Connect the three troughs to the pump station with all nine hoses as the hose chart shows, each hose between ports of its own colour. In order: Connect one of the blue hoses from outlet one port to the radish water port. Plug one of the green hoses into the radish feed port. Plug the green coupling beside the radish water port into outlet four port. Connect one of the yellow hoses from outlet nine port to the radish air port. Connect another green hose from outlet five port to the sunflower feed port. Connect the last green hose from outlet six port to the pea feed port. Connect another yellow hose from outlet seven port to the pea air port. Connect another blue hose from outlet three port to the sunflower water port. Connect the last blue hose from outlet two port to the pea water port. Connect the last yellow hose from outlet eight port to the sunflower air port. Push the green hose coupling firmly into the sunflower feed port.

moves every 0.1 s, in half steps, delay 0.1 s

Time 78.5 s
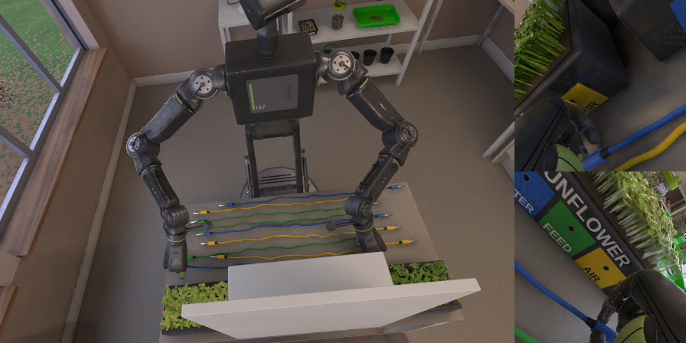C557 R414752318477597499507500400002t519534607i518557608m506546562r490543556l478542551e384690408 L575760327517598508474497596019t516478607i517432608m506456574r490460566l478461559e607697407

Lt501498500i500502500m500500501r499500500l500500501
Lt501497500m500500501
Lt500498500i500502500m500500501r500500501l501500501
Lt501489497i502511495m500500497r500500498l501499498
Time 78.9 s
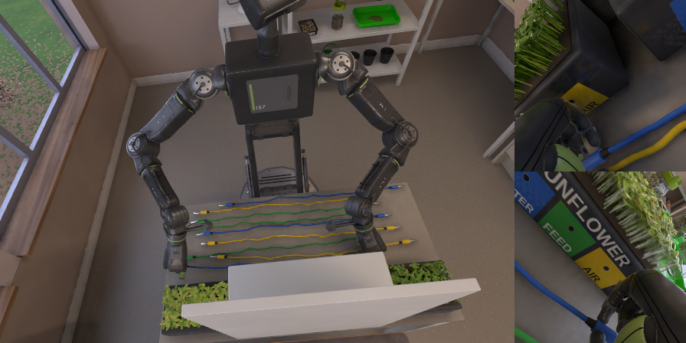C557 R414752318477597499507500400002t519534607i518557608m506546562r490543556l478542551e384690408 L575760327517598508474497596014t517475606i517435608m506457575r490460566l478461560e607697407

Lt501496500i501505500m500500499r501500500l501500500
Rt499511494 L501496501t500497501i500503502m500500501
Lt500503501i499498502r500500501l500500501
Lt501492497i502509496m500500499r500500498l500500499
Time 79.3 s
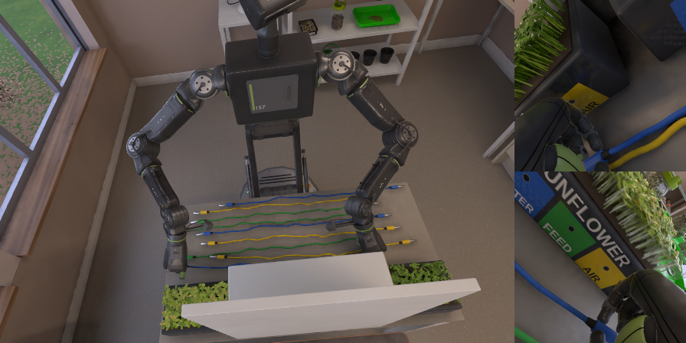C557 R414752318477597499507500400002t518534606i518557608m506546562r490543556l478542551e384690408 L575760327517598508474497596004t517468606i518441608m506457574r491460566l479461559e607697407

Lt502482491i504518489m500500497r500500497l500500497
Lt500499501i499498501m500500501r500500501l500500501
Lt501492497i501508497m499500500r499500500l500499500
Lt502483490i503517490m500500497r499499498l500499498
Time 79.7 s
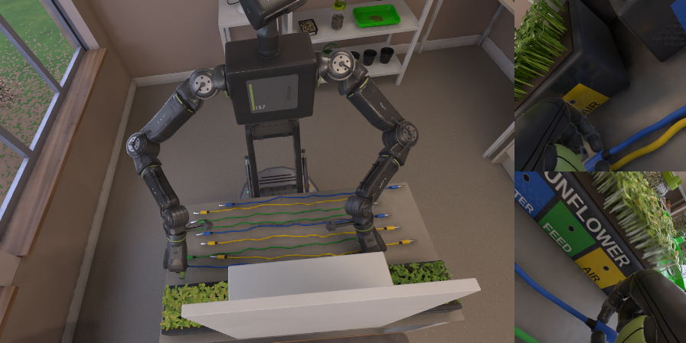C557 R414752318477597499507500400002t518534606i518557608m506546562r490543556l478542551e384690408 L575760327517598508474497596002t518467606i518442607m506457573r490460565l479461559e607697407

L500492503t503477485i505523484m500500497r500500497
L500482503499502499500t503476484m500500497r500500497e506488497
L499470501499506496500t503475484i505523483m500500497r500500497l501499498
L496462501497512491500t503475483m500500497l501499498
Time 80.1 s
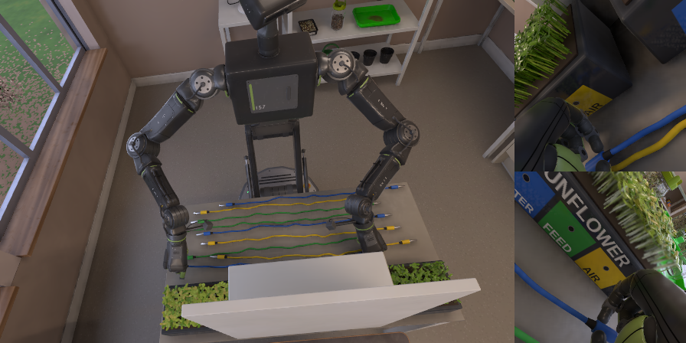C557 R414752318477597499507500400002t518535606i518557608m506546562r490543556l478542551e384690408 L575757327518598507475497597002t518467607i519443608m506457570r490460562l479460556e608696407

L496470501497512491500m500500497r500499497l500499498
hold
Lt501474480i505521484m500500497r500499497l500500498
hold
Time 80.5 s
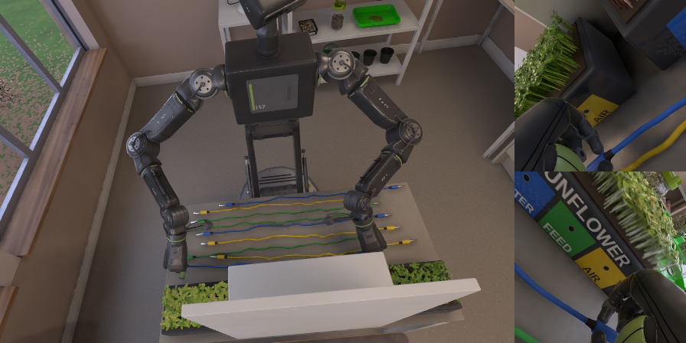C557 R414752318477597499507500400002t518534606i518557608m506546562r490543556l478542551e384690408 L574753327523597505481499598002t520468609i519445608m506457566r490459559l478459553e609694407

Lm500499498r500499498l500499498
L503506503501496501500
L503518503501490507500
L504526502501490510500
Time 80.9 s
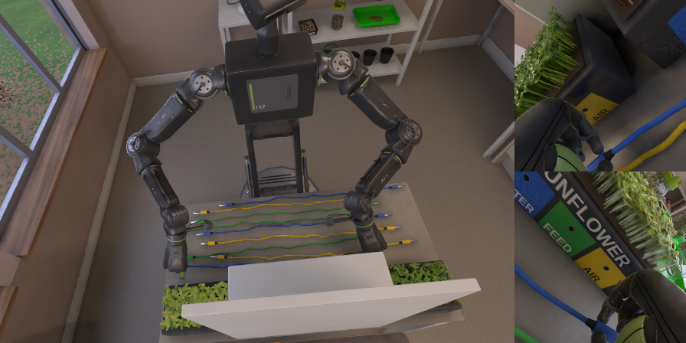C557 R414752318477597499507500400002t517534606i518557608m506546562r490543556l478542551e384690408 L574754327522597506479498598002t520467609i519445608m506456564r490458556l478458551e609694406

L504528502501492507500
L503520503
L501506501499498501500
L501500501t502472479i506524483m500499499r500499499
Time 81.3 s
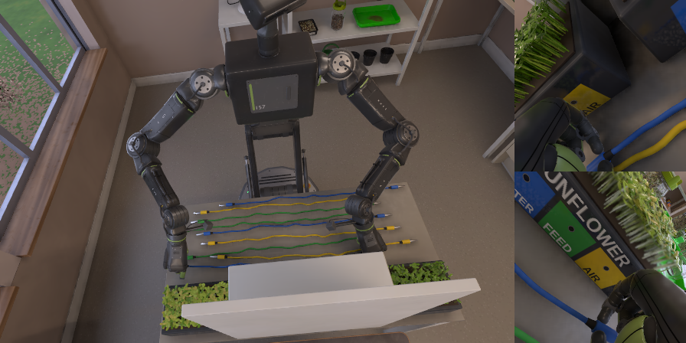C557 R414752318477597499507500400002t517534606i518557608m506546562r490543556l478542551e384690408 L575759327517598508474497596002t520467609i519444608m506456564r490458556l478458551e607697407

hold
Lt502471480
L503502503t501474483i504520485m500500501r500500501l501501501
L503506503t500485491i502508494m500502504r500503503l500500502
